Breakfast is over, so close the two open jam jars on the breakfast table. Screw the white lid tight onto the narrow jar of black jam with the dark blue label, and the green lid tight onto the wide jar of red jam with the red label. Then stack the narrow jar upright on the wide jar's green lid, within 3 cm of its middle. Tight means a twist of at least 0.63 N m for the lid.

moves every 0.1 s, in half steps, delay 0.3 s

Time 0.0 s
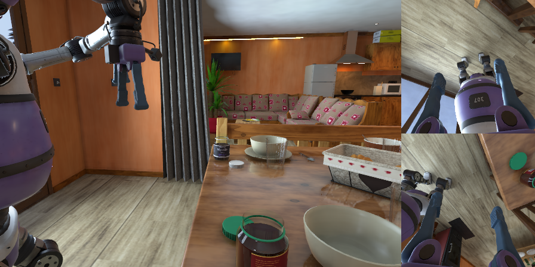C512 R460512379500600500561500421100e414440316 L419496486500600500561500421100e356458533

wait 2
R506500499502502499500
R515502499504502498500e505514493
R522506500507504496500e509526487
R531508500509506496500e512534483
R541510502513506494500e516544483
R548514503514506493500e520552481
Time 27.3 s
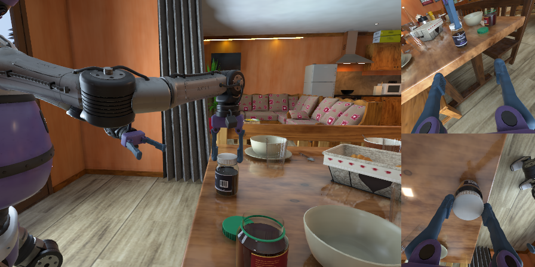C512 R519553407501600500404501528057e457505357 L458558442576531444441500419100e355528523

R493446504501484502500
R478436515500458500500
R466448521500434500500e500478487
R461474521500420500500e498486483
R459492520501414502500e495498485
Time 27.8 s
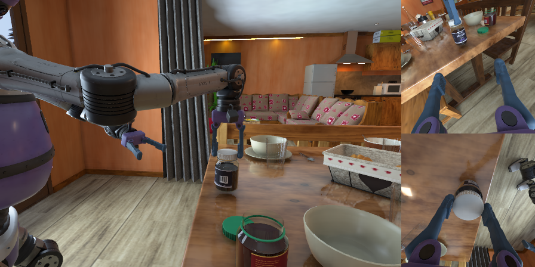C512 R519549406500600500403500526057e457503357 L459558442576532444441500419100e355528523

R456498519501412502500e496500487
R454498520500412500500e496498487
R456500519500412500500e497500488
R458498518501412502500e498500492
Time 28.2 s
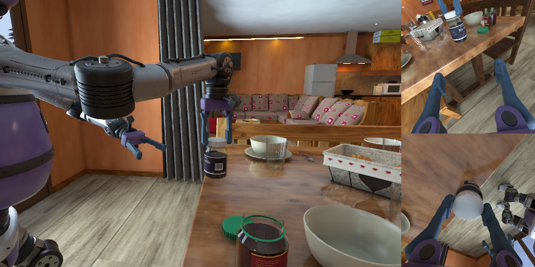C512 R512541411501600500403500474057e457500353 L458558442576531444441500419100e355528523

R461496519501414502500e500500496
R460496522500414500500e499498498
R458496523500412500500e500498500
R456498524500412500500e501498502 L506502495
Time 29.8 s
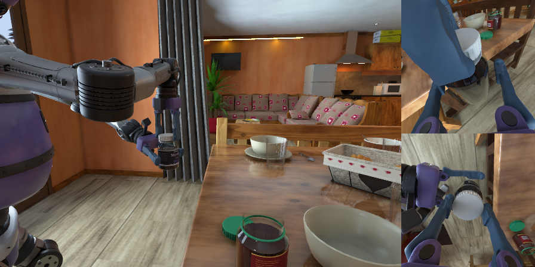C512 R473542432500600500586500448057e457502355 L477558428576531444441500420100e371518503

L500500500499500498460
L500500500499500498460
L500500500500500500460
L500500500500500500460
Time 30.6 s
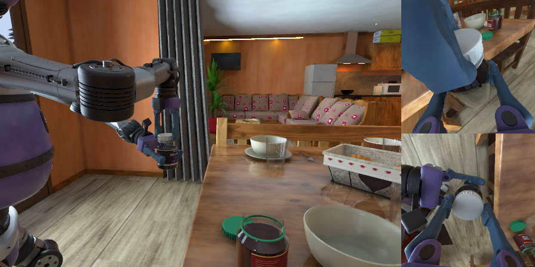C512 R472542432500600500586500448057e457502355 L477559428577531444441500419072e371519503

R501498502499572498500e500498500
R500498500500576500500
R498498501500578500500
R498498501500578500500 L499500498
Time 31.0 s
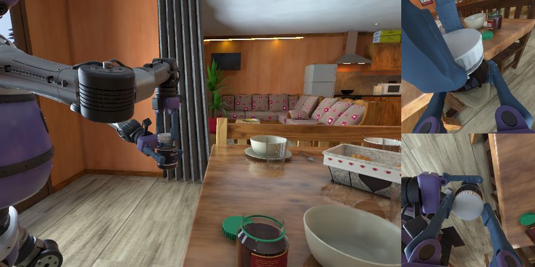C512 R472542432500600500570500429057e457503355 L477559428576531444441500420072e371518503

R498498501500578500500
R499496503501578502500
R499496503503578501500
R498498501503580501500e501502497
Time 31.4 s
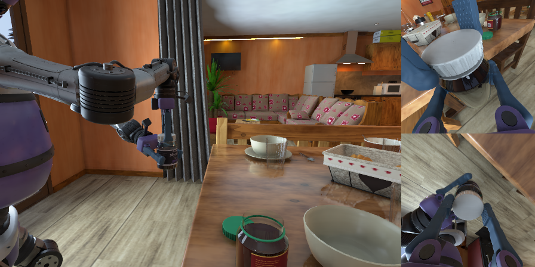C512 R472542432501600499518499402057e457503355 L477559428576531443441499420072e371518503

R500498500503580501500e501500497
R501498502503582501500e498504501
R501498502500566500500e499504503
R501500502500536500500e499502503
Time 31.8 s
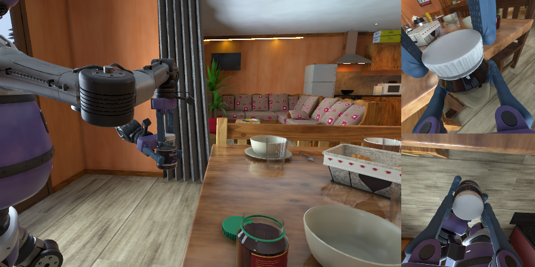C512 R472542432500600499461499408057e457504356 L476559428575531442439500421072e372517503

L503500501500494500490
R500496500 L504498500500496500490
L504500500500496500490
hold
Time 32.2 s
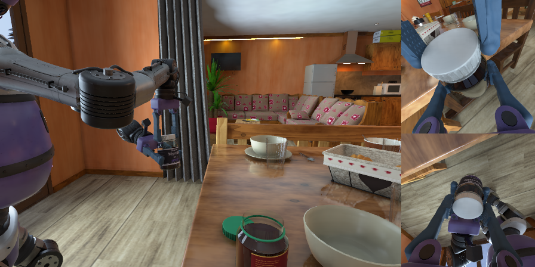C512 R472542432500600500432500426058e456505356 L476559428575531442439500421070e371517503

R498498501
hold
hold
L503500501500494500531
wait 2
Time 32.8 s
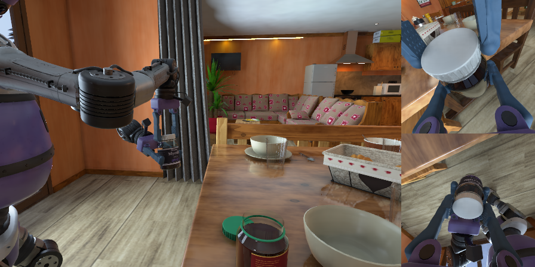C512 R472542432500600500432500427058e456505356 L476559428575531442439500421069e372517503

L502500499
R500496500500496500500
R500498500500480500500
R500498500500460500500
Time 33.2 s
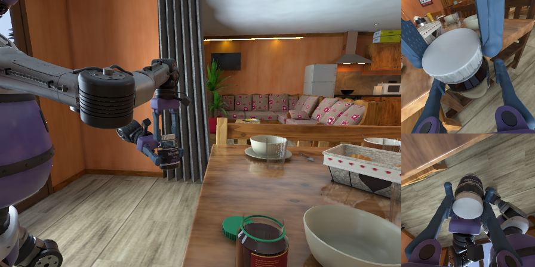C512 R472543432500600500430500428058e456505356 L477559428577531443441500420100e371519503

R500498500500440500500
R500500500499426498500
R500500500499418498500
R500498500500414500500
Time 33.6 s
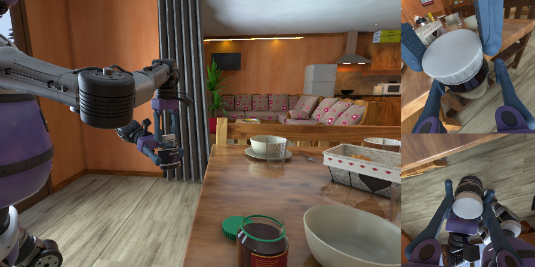C512 R472543432500600500443500418058e456505355 L477559428577531444441500419100e371519502

R502498499500412500500
R500500500500412500500
R498500501499412498500e504490498
R499500503499412498500e504488500
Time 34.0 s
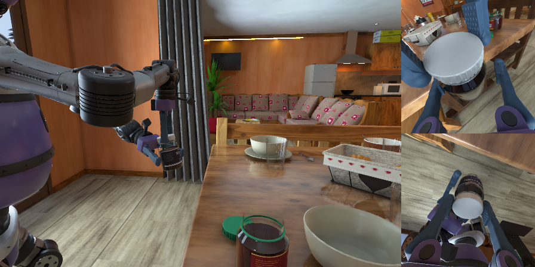C512 R472543432500600500500500400058e456504355 L477559428577531444441500419100e371519502

R501500502500418500500
R499500503500426500500
R498500501500442500500
R498498501500460500500
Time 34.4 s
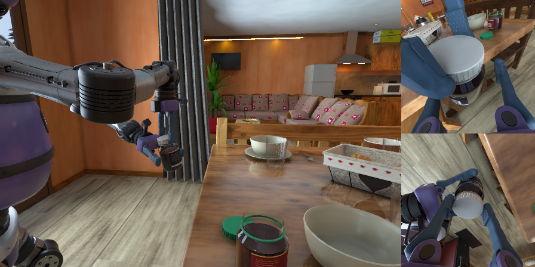C512 R472544432500600500563500422058e457503355 L477559428577531444441500419100e371520503

R498496501500480500500
hold
hold
R500498500502500499500
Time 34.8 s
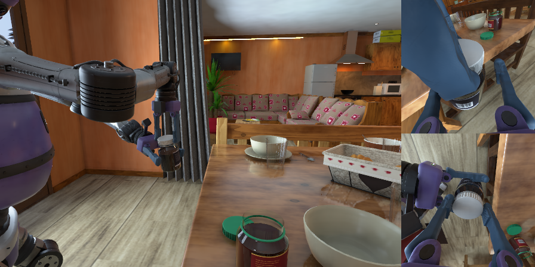C512 R472545432500600499589500455058e457502355 L477559428577531444441500419100e371520503

hold
hold
R500496500 L499500498500500500460
L499500498500500500460
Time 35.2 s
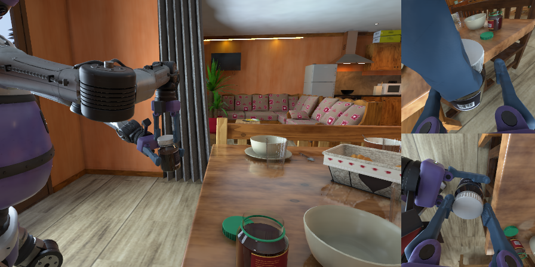C512 R472544433500600499592499460058e457502355 L477559428577531444441500419100e371520503

L500498500500500500460
L500498500500500500460
L498496496500502500460
L498498496500502500490
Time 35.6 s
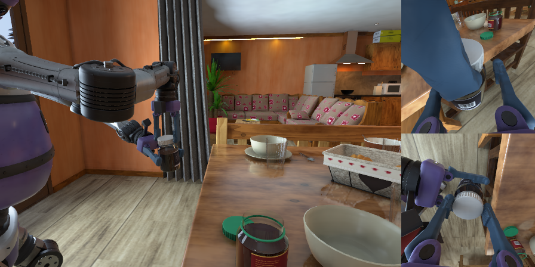C512 R472544433500600500592500460058e457502355 L477559428577531444441500419086e371520503

R501500502500502500500 L498498496500500500490
R500500500500514500500 L498498496502500499490
R500500500502530499500
R503498501502540499500
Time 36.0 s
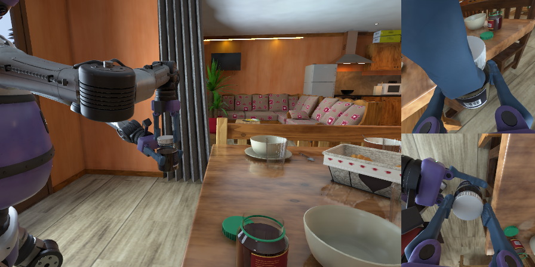C512 R472544432500600500591500459058e457502355 L477559428577531444441499419072e371519503

R502502499500540500500
R500500500498528501500
hold
R498500501500506500500
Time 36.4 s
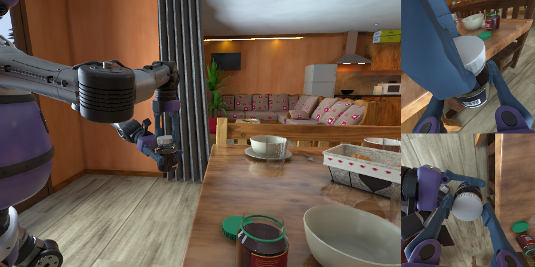C512 R472544432500600500583500443059e457503355 L476559428575531442439500421072e372517503

R496500500
hold
hold
R496502500501502502516
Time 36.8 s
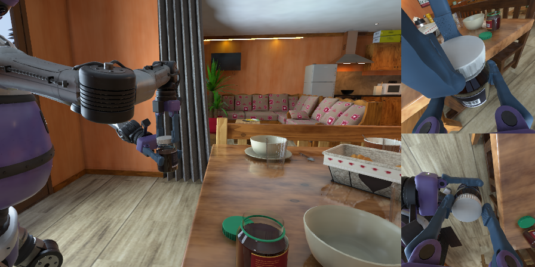C512 R473544433500600500578500437058e457503355 L476559428576530443440501420071e371519503

hold
hold
hold
R500502500500500500500
R501502497500486500500
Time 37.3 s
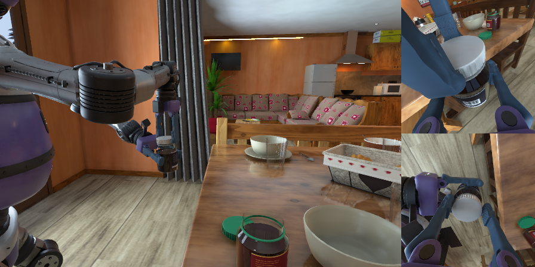C512 R472544432500600500578500437058e457503355 L476559428576531443440501420071e371519503

R500502496500472500500
R500500496500468500500
R501500497500470500500
R499500498500480500500
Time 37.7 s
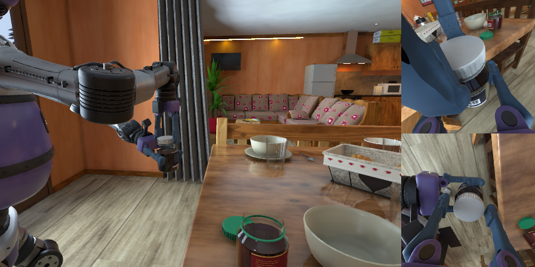C512 R472545432500600500580500440074e457503355 L477559428577531444441500419071e371519503

hold
hold
hold
R499500498
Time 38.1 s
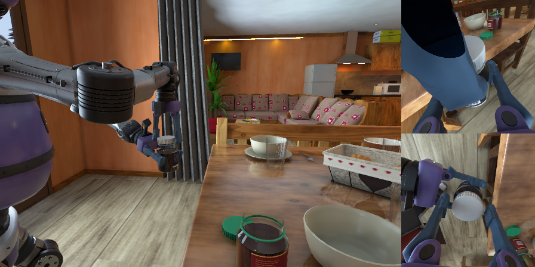C512 R472545432500600500591500458074e457503354 L477559428577531444441500419071e371519503

R497502495500500500460
R498502496500500500460
R499500498500500500460
hold
R500498500500500500460
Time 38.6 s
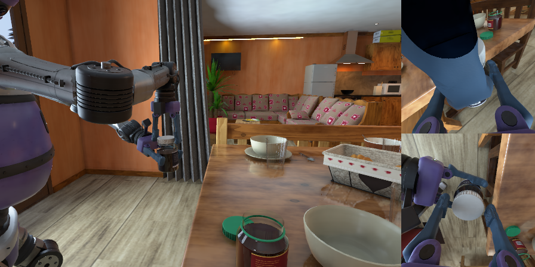C512 R472545431500600500591500458074e456503353 L477559428577531444441500419071e371519503

R500498500499500498490
R500500500499504498490
R500502500500518500490
R502502499500532500500e500496500
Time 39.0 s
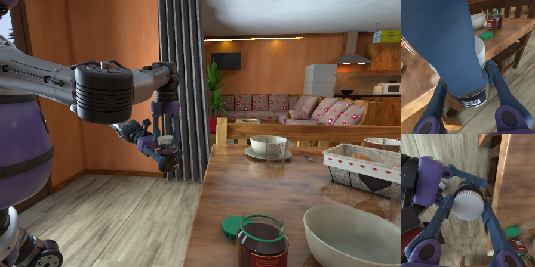C512 R472545431500600500591500458058e456503353 L477559428577531444441500419071e371519503

R503502501500542500500e501496502 L504496500
R501502502500542500500
R496504502500528500500 L505496502
R495502503501514502500
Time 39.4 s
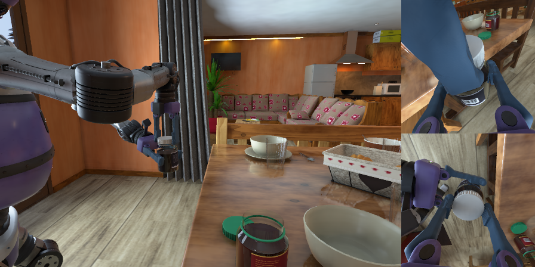C512 R472545431500600500586500450058e456503353 L476559428575531442439500421072e372517503

hold
hold
L506496499498494501530
hold
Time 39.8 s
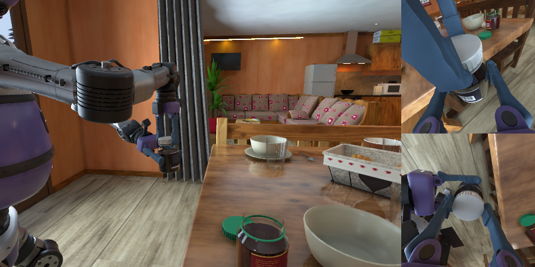C512 R473545431501600499575499434058e457503354 L476559428576531442439501421070e371517503

L506496499499496503500
hold
hold
hold
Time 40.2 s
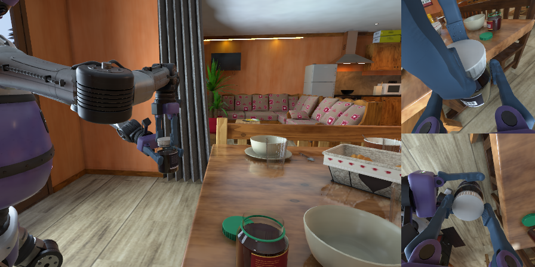C512 R472546431500600500574500433058e457503354 L477558428576531443440500420096e371518503

R508492494 L488500508
R524484481 L472500520
R543478470500490500500 L450502534
R564476462500472500500 L429500542
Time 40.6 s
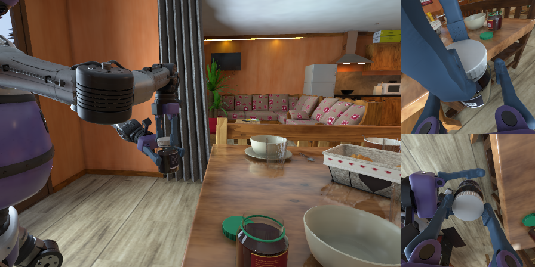C512 R472546431500600500574500433058e456503353 L477558428576531444441500420100e371518503

R576478460499454498500 L418500523
R579486461499442498500 L412500483
R581496460499434498500 L415500455
R582500458501432497500 L424502446
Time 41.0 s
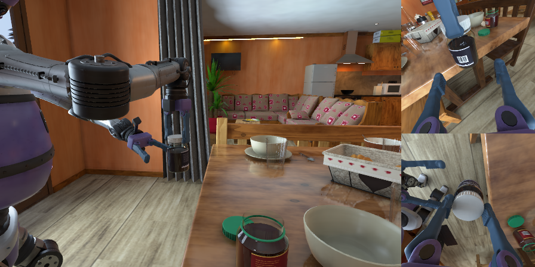C512 R481543425499600500581501441058e456501350 L466558435577532444441500419100e362526514

R580500459501432497500 L440502449
R576500460499432498500 L457500463e466542472
R575504463499432498500 L473498477e475530477
R574514464499436498500 L488498490e490512489
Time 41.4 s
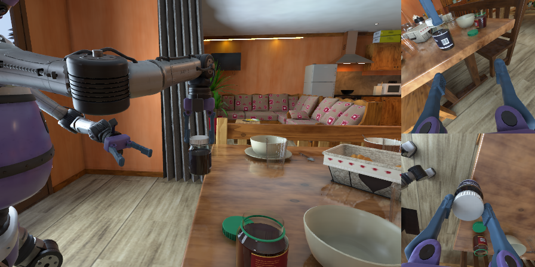C512 R502542415500600500600500492058e456498350 L447559427577532444441500419100e349541515

R557530474499452498500 Le499502498
R529544490501476497500
R507544501
R500534504
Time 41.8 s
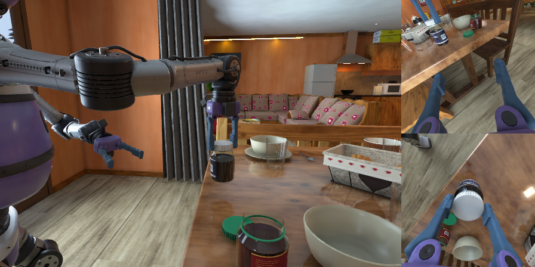C512 R518545406499600500592501539058e458497353 L442558423577531444441500419100e343547511

R500518504500500500500
R498506501
hold
hold
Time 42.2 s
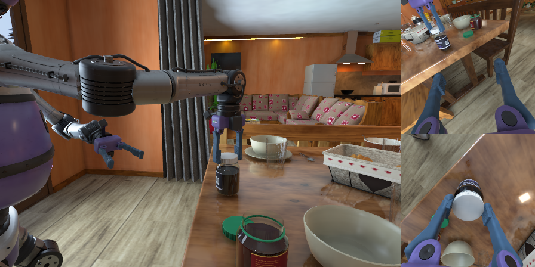C512 R520554406500600500589500545058e458500355 L442558423576531444441500419100e344547511

hold
R500500500500500500527
hold
hold
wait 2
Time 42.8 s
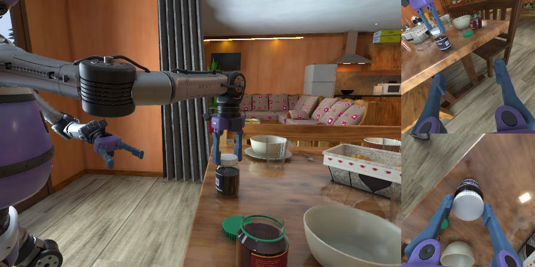C512 R520554406500600500589500545058e458500355 L442558423576531444441500419100e344547511

hold
R500488500
R500462500
R500448482500496500503
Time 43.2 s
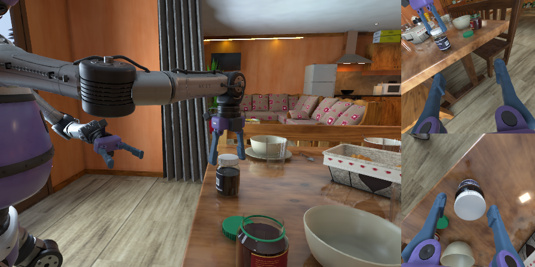C512 R520554406500600500589500545085e458500355 L442558423576531444441500419100e344547511

R499450453500488500500
R501470426500480500506e488478448
R504494409500476500500e483482442
R505508402501474502504
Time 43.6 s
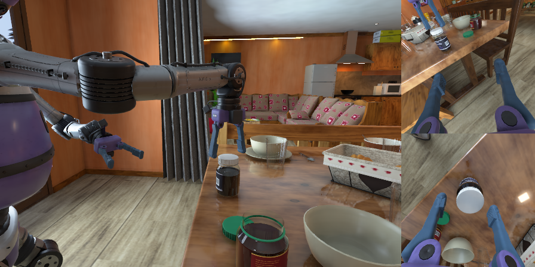C512 R520549406500600500589500546085e458498354 L442558423576531444441500419100e344547511

R506514399499474503500
R505524397498474501503 L499502498
R502532399500474500500
R500546413500478500500
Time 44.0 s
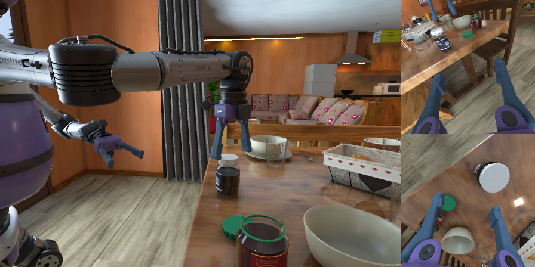C512 R521544386500600501579499561095e454495342 L442558423576531444441500419100e343547511

R500562437500484500500
R500564464500490500500
R499552485
R499532498
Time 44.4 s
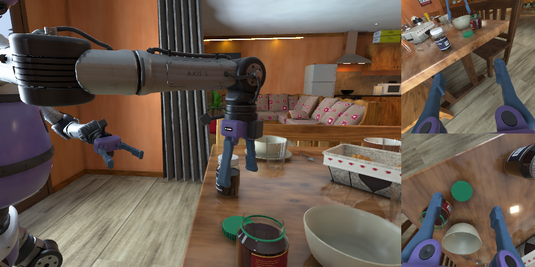C512 R521551365500600500566500575098e448494332 L442558422576531444441500419100e343547510

hold
hold
R500500500
hold
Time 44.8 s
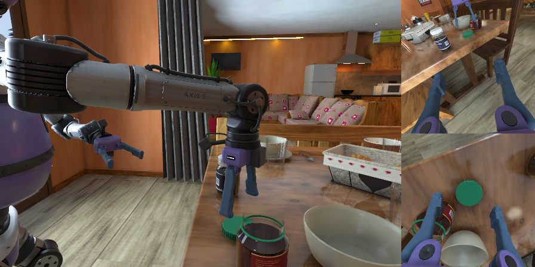C512 R521562360499600500563500578098e447497331 L442558422576531444441500419100e343547510

hold
R500516500
R501536502
R502552504
R504556503
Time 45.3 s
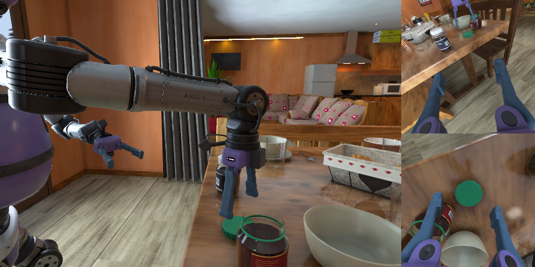C512 R521563360500600500563500578098e447497331 L442558422576531444441500419100e343547510

R501548502
R501532502
R500516500
R500504500
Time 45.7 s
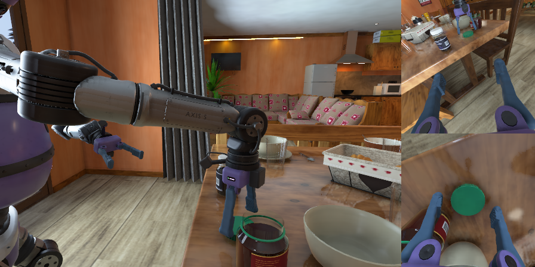C512 R521575360499600500563500578098e448501333 L442558422576531444441500419100e343547510

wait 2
R500498500500500500460
R500500500500500500460
R500500500500500500460
R500500500500500500460
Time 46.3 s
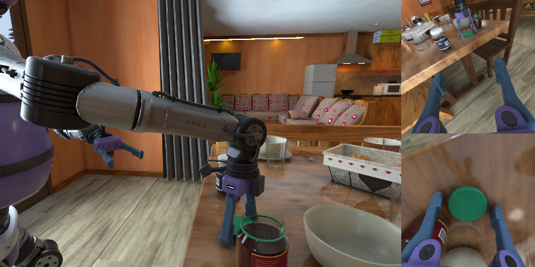C512 R521578360500600500563500578098e448503335 L442558422576531444441500419100e343547510

R500500500500500500460
R500500500500500500490
R500500500500500500490
R500500500500500500490
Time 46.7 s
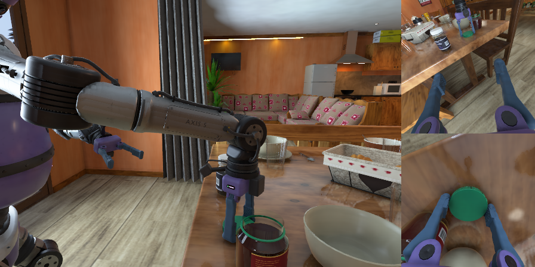C512 R521578360500600500563500578072e448503335 L442558422576531444441500419100e343547510

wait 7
R500478500
R498454501
R499434498
R502420499e497468486
R504410498
R503406492500498500500
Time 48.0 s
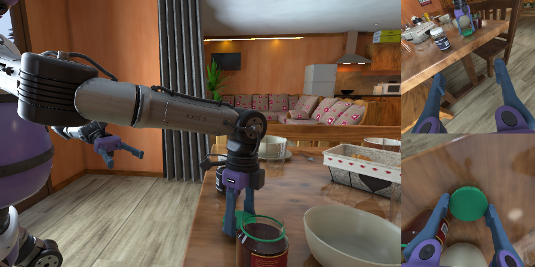C512 R521574361500600500563500578072e448501333 L442558422576531444441500419100e343547510

R505412473500490500500
R508422454500482500500
R513446431500474500500
R513472418498466501500
